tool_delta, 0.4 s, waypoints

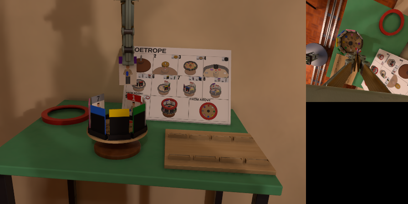R -70 112 781, 2 100 -2, -15 2 99, 1. Camera 377, 1 30 95, 100 -3 0

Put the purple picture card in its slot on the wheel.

R535528533498501496499
